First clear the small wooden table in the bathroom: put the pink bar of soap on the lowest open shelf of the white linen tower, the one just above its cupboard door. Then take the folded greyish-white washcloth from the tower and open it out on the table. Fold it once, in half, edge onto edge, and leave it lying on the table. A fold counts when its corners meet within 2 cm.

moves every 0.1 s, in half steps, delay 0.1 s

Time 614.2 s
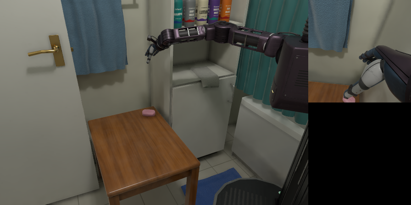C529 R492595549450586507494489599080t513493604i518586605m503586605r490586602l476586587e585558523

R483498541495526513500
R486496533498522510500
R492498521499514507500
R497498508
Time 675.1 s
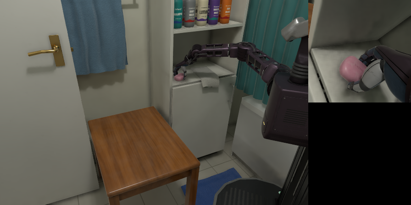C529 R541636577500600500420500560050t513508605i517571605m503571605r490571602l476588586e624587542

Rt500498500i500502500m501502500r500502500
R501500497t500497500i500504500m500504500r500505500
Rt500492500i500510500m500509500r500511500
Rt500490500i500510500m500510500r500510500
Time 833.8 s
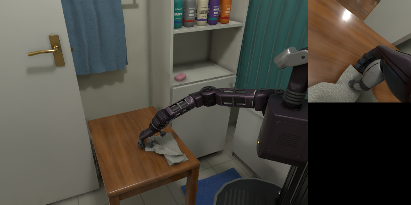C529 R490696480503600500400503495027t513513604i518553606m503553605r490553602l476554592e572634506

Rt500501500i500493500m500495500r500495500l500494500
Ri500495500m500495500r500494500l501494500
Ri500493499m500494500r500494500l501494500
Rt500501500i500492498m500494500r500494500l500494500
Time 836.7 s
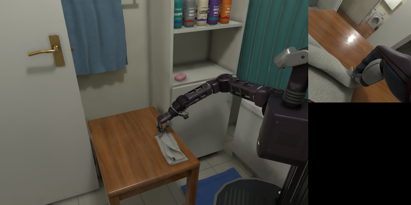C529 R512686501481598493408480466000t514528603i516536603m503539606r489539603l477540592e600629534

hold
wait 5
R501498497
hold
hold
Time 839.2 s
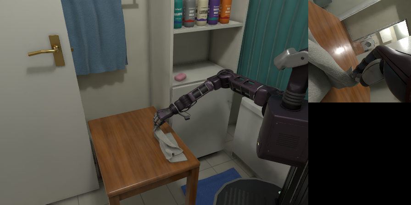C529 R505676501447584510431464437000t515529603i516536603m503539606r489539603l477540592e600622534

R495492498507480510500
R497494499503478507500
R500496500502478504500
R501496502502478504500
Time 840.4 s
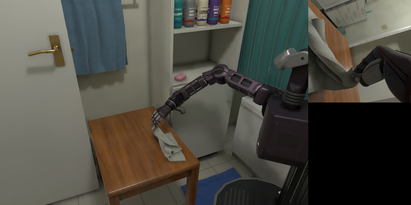C529 R504674501439578485472461412000t515529603i516537603m503539606r489539603l477540592e591613528

R500498500499482503500
R500498500501488502500
hold
hold
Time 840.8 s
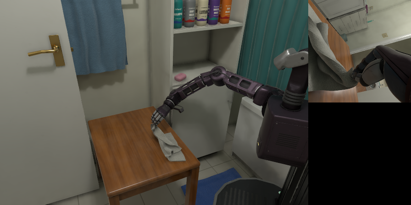C529 R504674501440577479481461410000t515529603i516537603m503539606r489539603l477540592e588615526

R502500499499512498500
R504500498500526496500
R504498498499532494500
R504498498499534494500
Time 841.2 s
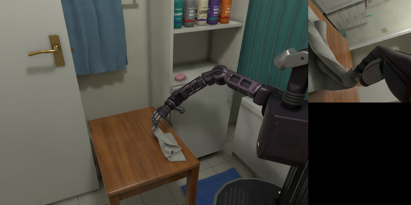C529 R504675502440578485471461413000t515529603i516537604m503539606r489539603l477540592e590614527

R502500499499532494500
R502500499501532493500
R501498497499532492500
R504498498499532492500
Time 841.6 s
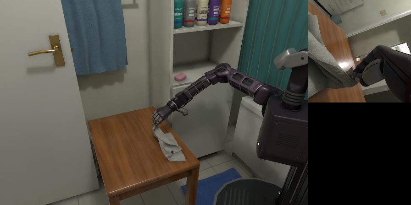C529 R504675502442581498450462422000t515529603i516537604m503539606r489539603l477540592e595613530

R503500501495530489500
R501498502492528486500
R496496502488524483500
R495496504485522482500
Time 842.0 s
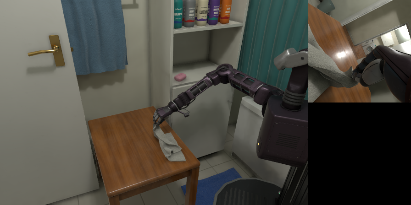C529 R505675503449586505433464435000t515528603i516536603m503539606r489539603l477540592e598614532

R495496504483522481500
R495496504482522480500
R495498504484522479500
R495496504485522481500
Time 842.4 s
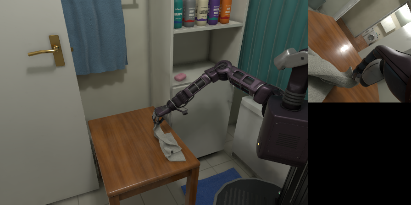C529 R504675504462592501419467451000t515528603i516536603m503538606r489539603l477540592e595608529

R495496504484522483500
R498496505482520484500
R499498507481518487500
R500498509478518490500
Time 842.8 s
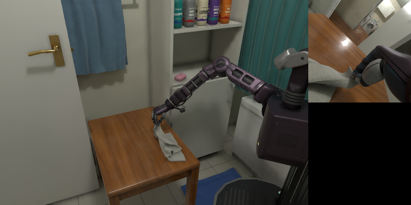C529 R503675505473596493409473469000t515528603i516536603m503538606r489539603l477540592e589600523

R501500508474518492500
R501500508471518493500
R501500508472518495500
R500498511472518495500
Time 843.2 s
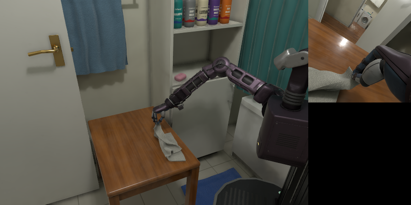C529 R504675506476595480405473483000t514528603i516536603m503538606r489539603l477540592e590601523

R500498511473518494500
R501500508473518494500
R501502508472518495500
R501500508472518495500
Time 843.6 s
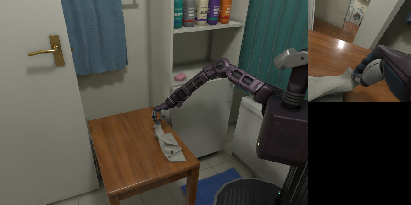C529 R504675508476591465403475500000t514528603i516536603m503538606r489539603l477540592e591604525

R502498510472518495500
R501500508473518494500
R501502508473518494500e512516512
R501502508472518495500e514524516
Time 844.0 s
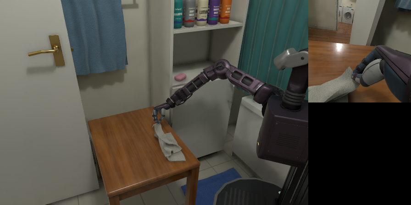C529 R504675509474583451404480517000t514528603i516536603m503538605r489539603l477540592e592606527

R504500509471516500500e521530521
R505502506471516504500e525540526
R507502506474516510500e536550532
R508504507473516514500e542566534
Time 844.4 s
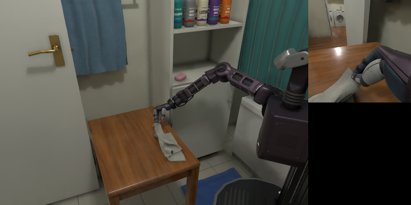C529 R504675511467572439406484531000t514528603i516536603m503538605r489539603l477540592e595611530

R510504507474516516500e545572532
R510504507474516516500
R509504505474516516500e546582519
R509504505474514516500e547582512
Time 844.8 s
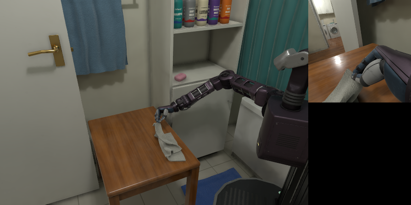C529 R505676512454557432412482545000t514528603i516536603m503538605r489539603l477540592e604625536

R510504507474514516500e544584504
R508502507475516518500e539578498
R507504506475516518500e532574492
R509504505474516516500
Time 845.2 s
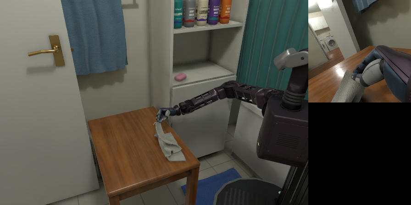C529 R506676513441539429420481556000t514528603i516536603m503538605r489539603l477540592e612641538

R508504503474516516500
R508504503474516516500
R506504504475516518500
R506504504475516518500
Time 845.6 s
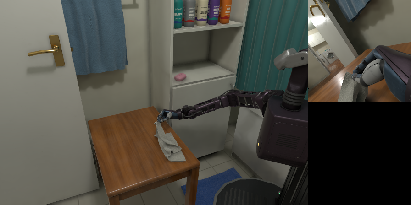C529 R508677515430520431428484568000t514528603i516536603m503538605r489539603l477540592e618653535

R506504504474516516500
R508504503472516517500
R508504503474516516500
R507506501474516516500
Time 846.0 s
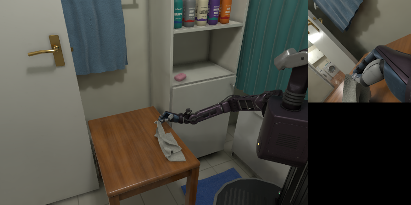C529 R509677516422499437438489577000t514528603i516536603m503538605r489539603l477540592e619661532

R505504502476514515500
R505504502478512514500
R503502501487508510500
R502500499494504505500
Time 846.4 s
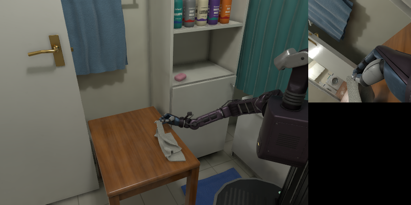C529 R510678517418482446446496584000t514528603i516536603m503538605r489539603l477540592e620666528

hold
R501498497
hold
R498498496503498497500
R494496496512490488500
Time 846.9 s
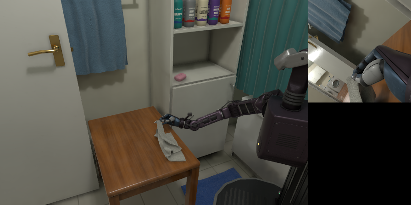C529 R510677517417481447447497585000t514528603i516536603m503538605r489539603l477540592e620667527

R492494497518484481500
R490494498522480477500
R489494496522478475500
R489494496522478475500
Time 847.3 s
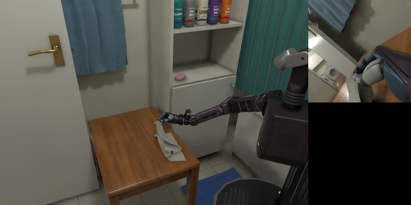C529 R508677516424501435436495576000t514528603i516536603m503538605r489539603l477540592e619661532

R489494496522480475500
R489494494522480475500
R489494496524482476500
R491494495527486477500
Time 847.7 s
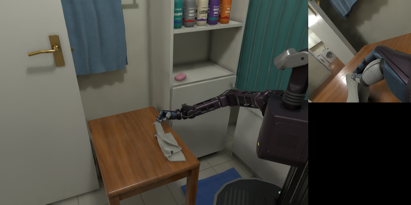C529 R506677515434520428426496567000t514528603i516536603m503538605r489539603l477540592e616653535

R490494493530488478500
R491494489532490479500
R488494488533492481500
R490496487533492481500
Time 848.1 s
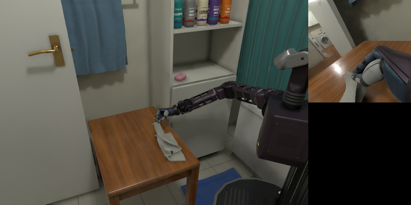C529 R504677514445546431420494560000t514528603i516536603m503538606r489539603l477540592e610640537

R489494485534492483500
R489494485534492483500
R489496485533492481500
R488498483534494483500
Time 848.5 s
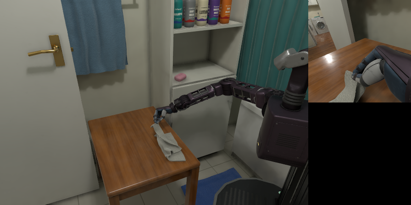C529 R502677512454565439416491554000t514528603i516536603m503539606r489539603l477540592e607636537

R487500482535494484500
R486502480535494486500
R485502481535494486500
R486504478535496486500
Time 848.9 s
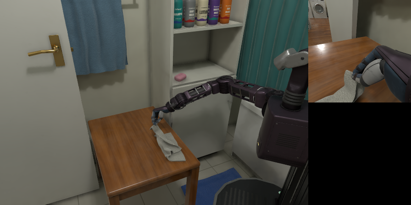C529 R500678509464582455413489548000t514528603i516537603m503539606r489539603l477540592e601631534

R486504478535496484500
R486504478535494484500
R486502480535494486500
R488504479537494485500
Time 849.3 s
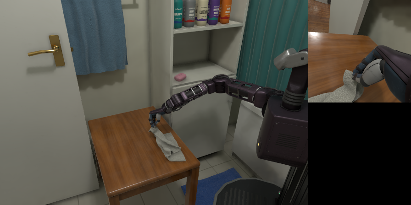C529 R497680506476594478410487541000t513529603i516537603m503539606r489539603l477540592e591627528

R499506483535492486500
R523512492532486488500
R545514502527482492500
R559520509521480493500
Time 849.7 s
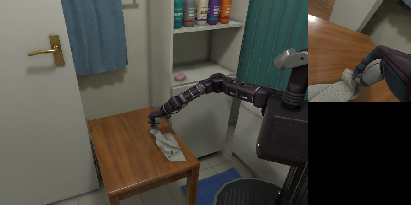C529 R499682505484599496406486532000t514529603i516537603m503539606r489539603l477540592e588625526

R560524512515482493500
R558528516506484495500
R554532517502486495500
R550532519499486494500
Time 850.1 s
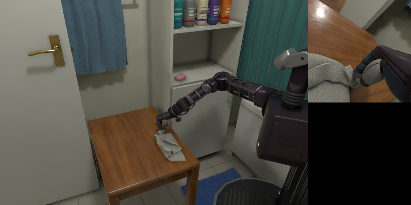C529 R511687508487599503403487519000t514529603i516536603m503539606r489539603l477540592e595625531

R540524515500490496500
R523512507499494498500
Rt501507498
hold
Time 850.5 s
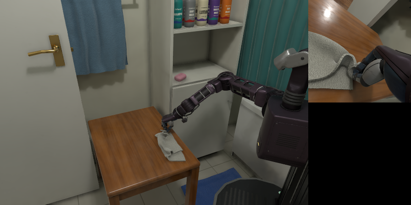C529 R518691510490599502401489513000t513529603i516537604m504535604r489539603l477540592e602626535

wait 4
Rt501505499i501497499m500502501r500502500l499502500
Rt500496501i501509502m499511502r499510501l497511502
Rt500486501i501524503m499524502r499523501l498522501
Rt500483501i501527501m500526501r500522500l501522500
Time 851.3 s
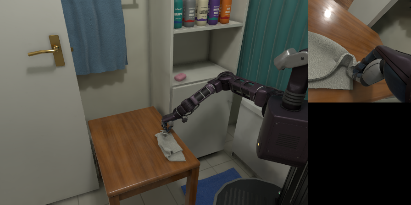C529 R517691510490599502401490513000t513529603i517539604m503539605r489542603l475543593e602626535

Ri500520499m501517499r501514499
Ri500511498m501510499r501508499l501507499
Rr500505499l501505499
Ri500502500
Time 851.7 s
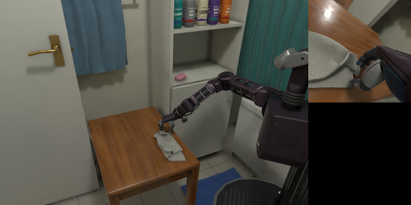C529 R517691510490599502401490513039t513513604i518565605m504564605r489564603l476565593e602626535

hold
hold
R505498498
R514496496
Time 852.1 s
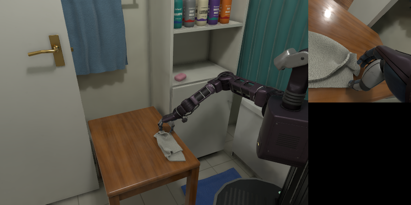C529 R517691510490599502401490513042t513512604i518567605m504567605r489567602l477569592e602626535

R518486496
R516470497
R516460491500506500500
R514456478499518498500
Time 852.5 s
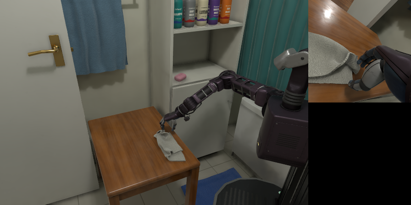C529 R520688510489599502402489514042t513512604i518567605m504567605r489567602l477569592e604625536

R514464463498532496500
R515480451498542495500
R515494445499548494500
R514500443499550494500
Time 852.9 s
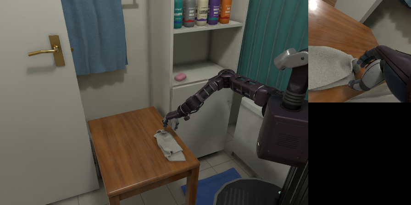C529 R524682502492600502407492536042t513512604i518567605m504567605r489567602l477569592e601623535

R513506441498550496500
R512514440498550496500
R508520439498546495500e417428423
R506522445498544496500e421420413
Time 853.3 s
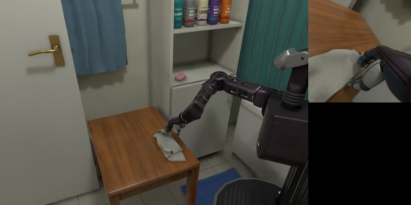C529 R526684491496600503424495565042t513512604i518567605m504567605r489567602l477569592e589622527

R505520452498540496500e437444419
R506518460499534498500e451472430
R505512472499522498500e471482454
R502506484
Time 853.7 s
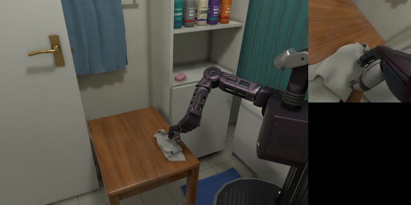C529 R527688482499600502443497582042t513512604i518567605m504567605r489567602l477569592e575611511

hold
R501500497500500500500
R502500499
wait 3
R501506497
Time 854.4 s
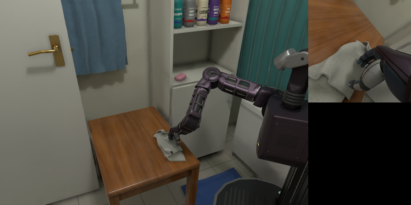C529 R527689481499600502445498584042t513512604i518567605m504567605r489567602l477569592e574610508

R502520499
R502528499
R500530500
R500522500
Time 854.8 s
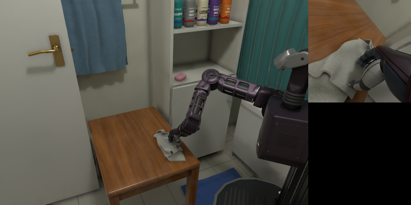C529 R527693481499600502445498584042t513512604i518567605m504567605r489567602l477569592e573612508

R502514499
R502506499
hold
R501502497499500498500
hold
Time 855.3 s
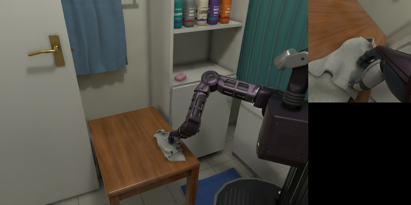C529 R527695481499600502445498584042t513512604i518567605m504566605r489567602l477569592e573614507

hold
R502502499m499500500
Rt499500500
hold
Rm500500501
Rt500505500i500495500m500496500r500495500l500496500
Rm500495500
Ri500495500m500495500r500495500l500496500
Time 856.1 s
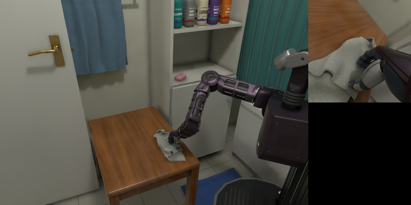C529 R527695481499600501445499584041t513512604i518566605m503566605r489566602l477568592e573614507

Rt500504500i500495500m500495500r500495500l500496500
Rt500504500i500495500m500495500r500495500l500496500
Rt500505500i500494500m500495500r500495500l500496500
Rt500505500i500494500m500495500r500495500l500495500
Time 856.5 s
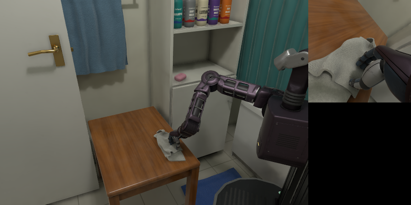C529 R527695481499600501445499584033t513515605i518561606m503561605r489559602l477562592e573614508

Rt500506500i500494500m500494500r500495500l500495500
Rt500506500i500493500m500494500r500495500l500495500
Rt500507499i500493499m500494499r500495500l500494500
Rt500507499i500492499m500493499r500495500l500494500
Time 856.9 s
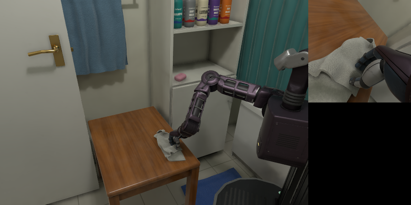C529 R527695481499600501445499584024t513518605i518554606m503556606r489552602l476555592e573614508

Rt500507499i500493499m501493499r500495500l500494500
R501502497t499506500i500494500m501494500r500495500l501494500
Rt499505500i500495500m500494500r500495500l501494500
Rt499506500i500494500m500494500r500495500l500494500
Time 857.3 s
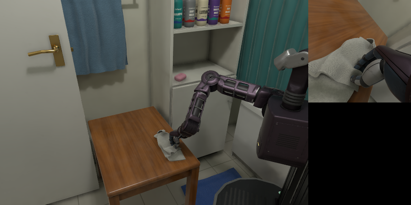C529 R527695481499600501445499584013t513523605i518548606m504550606r489547602l476548592e573614508

Rt499507499i500493498m500494499r501494500l500494500
Rt499509499i500492498m500493499r501494500l500495500
Rt500504499m500493499
R502502499i499498499m500493499
